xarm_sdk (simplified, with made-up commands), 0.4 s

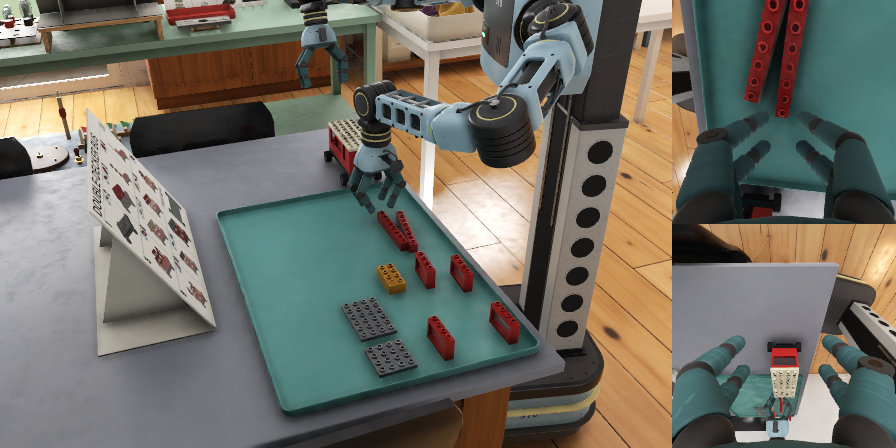R 471 -240 918, -8 33 -94, -97 -22 1, 80, tips 19 -48 131, 19 48 131, -19 48 131, -19 -48 131. L 400 189 805, 0 0 -100, 93 37 0, 28, tips 19 21 131, 19 -23 131, -19 -23 131, -19 22 131. Base. Camera 574 1417 1510, -6 -85 -52, -100 9 -3
right.set_servo_cartesian([470.7, -240.3, 918.4, 179.7, 20.1, -77.2])
right.set_gripper_position(606)
right.move_thumb(18.6, -48.2, 131.1)
right.move_index(18.6, 47.6, 130.9)
right.move_middle(-18.6, 47.9, 131.0)
right.move_ring(-18.6, -47.7, 131.2)
left.set_servo_cartesian([400.0, 189.4, 804.9, -180.0, 0.1, 111.5])
left.set_gripper_position(213)
left.move_thumb(18.6, 20.9, 131.4)
left.move_index(18.6, -23.2, 131.3)
left.move_middle(-18.6, -23.2, 131.3)
left.move_ring(-18.6, 21.6, 131.5)
base.move(0.0, 0.0, 0.0)

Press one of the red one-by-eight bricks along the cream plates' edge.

right.set_servo_cartesian([470.6, -240.1, 918.5, 179.7, 20.1, -77.2])
right.set_gripper_position(608)
right.move_thumb(18.6, -48.5, 131.0)
right.move_index(18.6, 47.8, 131.1)
right.move_middle(-18.6, 48.0, 130.8)
right.move_ring(-18.6, -47.4, 131.0)
left.set_servo_cartesian([397.4, 190.2, 800.5, -179.9, 0.0, 111.0])
left.set_gripper_position(171)
left.move_thumb(18.6, 19.2, 131.3)
left.move_index(18.6, -19.7, 131.2)
left.move_middle(-18.6, -19.7, 131.2)
left.move_ring(-18.6, 19.2, 131.4)
base.move(-0.1, 0.1, 0.0)
